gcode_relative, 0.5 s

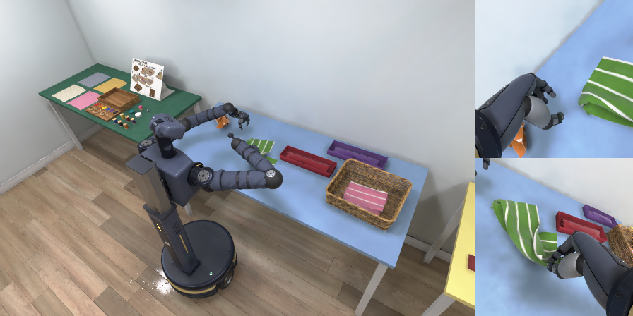R 429 -236 135, 3 14 -99, 93 -36 -2, 0, tips 14 39 125, 16 53 126, 7 44 67, -10 42 60, -21 41 54. L 685 -10 120, 0 1 -100, -98 19 1, 22, tips 15 -22 124, 15 -73 125, 6 -43 74, -10 -40 66, -22 -40 59. Base. Camera -575 -1003 1336, 55 48 -69, 58 -81 -10

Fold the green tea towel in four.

T1 G91 G1 X-18.9 Y-1.8 Z17.8 A2.3 B2.8 C0.0 S0.0
T2 G91 G1 X-9.3 Y-71.5 Z-15.0 A-2.3 B0.3 C-8.2 S21.8
